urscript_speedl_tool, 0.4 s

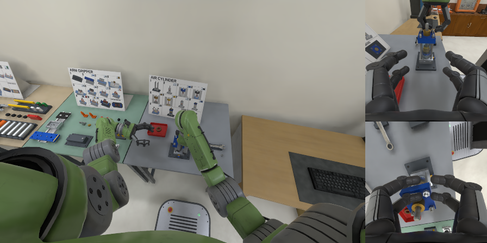R 17 691 326, 0 100 0, -39 0 -92, 15, tips 18 -16 131, 18 15 131, -18 16 131, -18 -15 130. L -192 679 387, 96 26 -14, -14 0 -99, 72, tips 18 44 147, 18 -44 147, -18 -43 147, -18 44 146. Base. Camera 839, 0 81 59, 100 0 0

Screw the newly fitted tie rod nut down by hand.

speedl(in_tool([0.003, 0.001, -0.001, 0.00, 0.00, 0.00]), a=5) # right
rq_move(246) # right
set_thumb([0.000, 0.015, 0.000]) # right
set_index([0.000, -0.013, 0.000]) # right
set_middle([0.000, -0.013, 0.000]) # right
set_ring([0.000, 0.012, 0.000]) # right
speedl(in_tool([0.000, 0.000, 0.000, 0.00, 0.00, 0.00]), a=5) # left
rq_move(110) # left
set_thumb([0.000, 0.000, 0.000]) # left
set_index([0.000, 0.000, 0.000]) # left
set_middle([0.000, 0.000, 0.000]) # left
set_ring([0.000, 0.000, 0.000]) # left
set_base([0.000, 0.000, 0.000])
